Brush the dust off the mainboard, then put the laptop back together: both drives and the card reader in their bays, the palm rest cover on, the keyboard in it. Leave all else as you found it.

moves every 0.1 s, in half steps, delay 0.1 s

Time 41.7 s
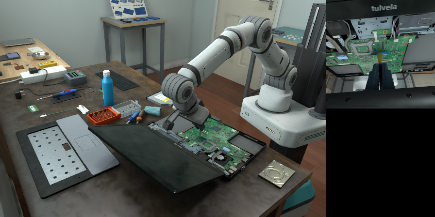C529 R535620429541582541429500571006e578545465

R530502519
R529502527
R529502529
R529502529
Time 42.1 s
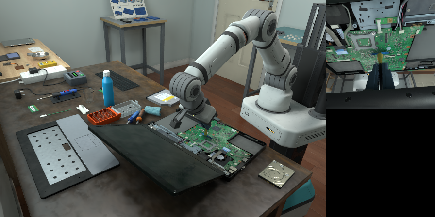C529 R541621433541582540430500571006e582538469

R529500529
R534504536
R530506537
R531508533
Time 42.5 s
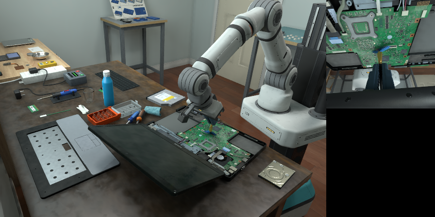C529 R548619439540583540430500571006e587532473

R518508518
R505500507
hold
hold
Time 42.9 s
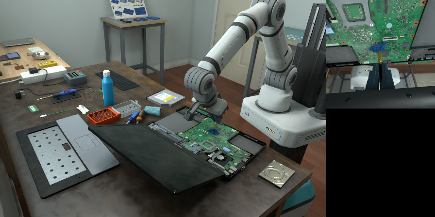C529 R551621442541582540430500571006e588530475

R511498511
R524500523
R531500529
R529502529
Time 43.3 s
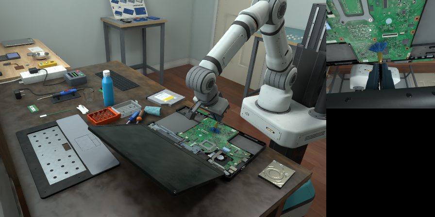C529 R554621446541582540430500571006e591527477

R529500529
R529500529
R529502529
R529502529
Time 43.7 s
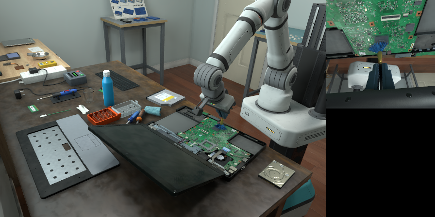C529 R560621452541582540430500571006e595522481

R529500527
R527498525
R526498517
R525500507
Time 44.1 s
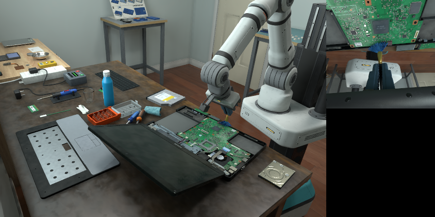C529 R566621458540582540430500571006e600519485

R517502492
R506500483
R491500475
R481500472
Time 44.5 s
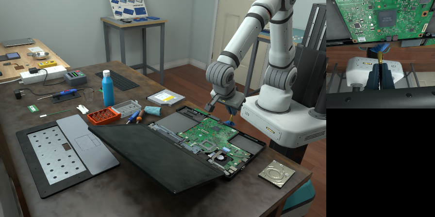C529 R569621455541582540430500571006e600519484

R475500471
R471500473
R467504468
R467504468
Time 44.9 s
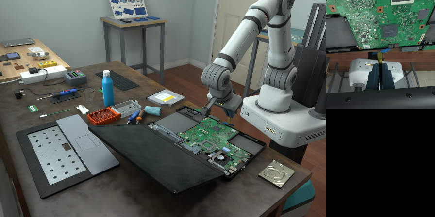C529 R564620450542581541430500571006e595523479

R467506468
R469500473
R471500471
R471500471
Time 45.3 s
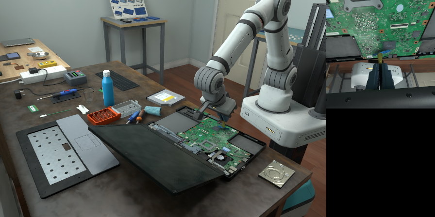C529 R557620443541582541430500571005e591528475

R471502469
R471502471
R471504471
R473502471
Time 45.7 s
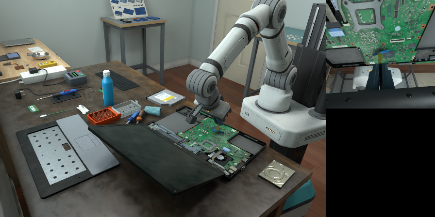C529 R551621437541582540430500571005e587533471

R473502471
R471500473
R471500473
R473502471
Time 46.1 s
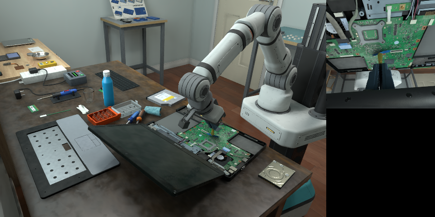C529 R544621430541582540430500571005e582540466

R477502471
R483500472
R492500477
R502502480
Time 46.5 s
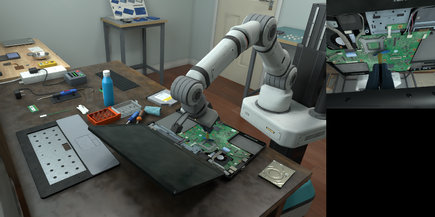C529 R540620424541582541430500571005e579546462

R517502494
R526502505
R531502515
R532502524
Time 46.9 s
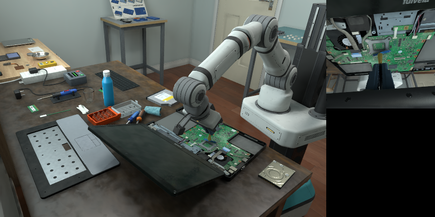C529 R543621424541582540430500571005e582542463

R531500529
R529500529
R529500529
R529502529
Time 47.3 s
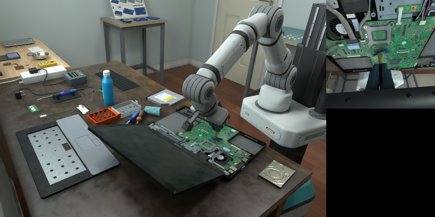C529 R550621430541582540430500571005e587535468

R529502529
R529502529
R531502529
R531502529
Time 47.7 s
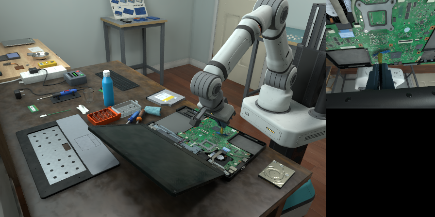C529 R556621436541582540430500571005e591530472

R529500529
R531500529
R529500529
R529500529
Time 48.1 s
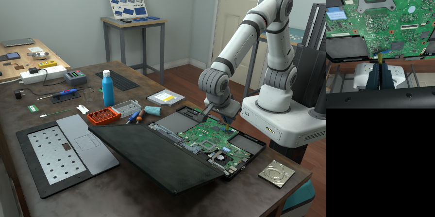C529 R563621442541582540430500571005e596525476

R529500531
R529500529
R535502534
R535506532
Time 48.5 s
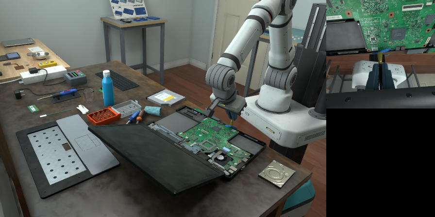C529 R568620448540583539430500571006e600520481

R534508522
R531510511
R521510492
R508502483
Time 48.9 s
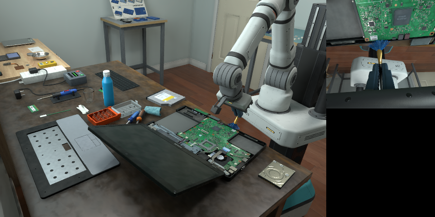C529 R575621452541582540430500571006e603518483

R495500475
R483500470
R475500469
R473500471
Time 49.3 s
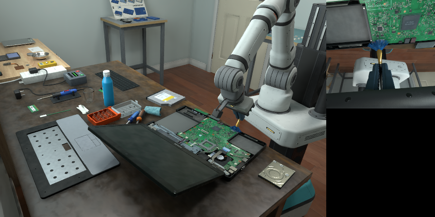C529 R573620447541582541429500571006e600521479

R471502469
R471500471
R471500471
R471500471
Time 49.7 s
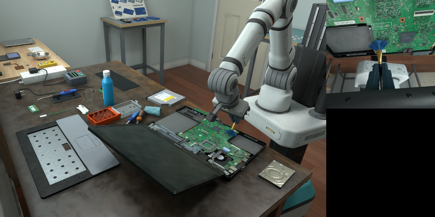C529 R567621440541582540430500571006e596525474

R471500471
R471500471
R471502471
R473500473
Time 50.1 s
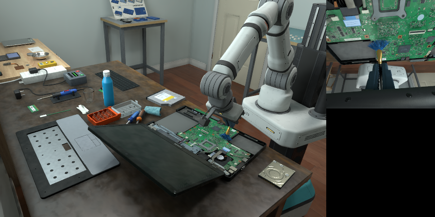C529 R560621433541582540430500571006e592531470

R473500473
R471500473
R471502473
R473502473
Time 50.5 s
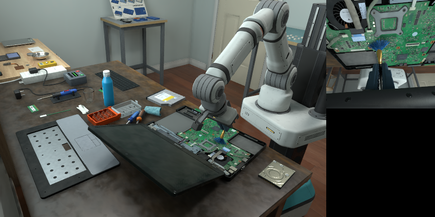C529 R554621427541582540430500571006e587536466

R471502473
R467508470
R473508471
R481508472
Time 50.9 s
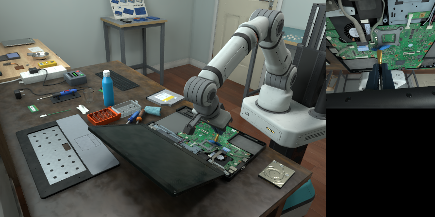C529 R548620421541582540430501571006e583543461

R488508481
hold
hold
R505508492
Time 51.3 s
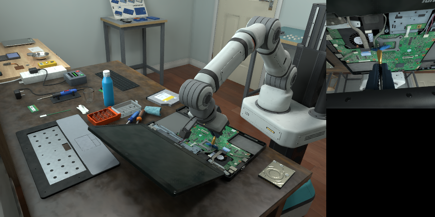C529 R546620418541582541430500571006e582546460

R511508487
R521508492
R528508503
R533510514
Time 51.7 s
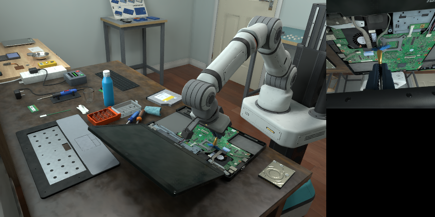C529 R548620417540582540429500571006e584544460

R534510522
R535508528
R537510530
R537510528
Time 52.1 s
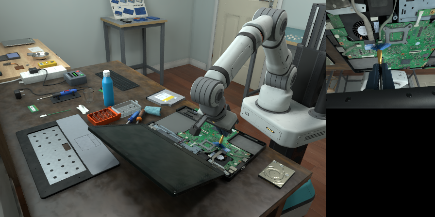C529 R555620422540582540430500571006e589537464

R533504528
R531498529
R529500527
R528500519
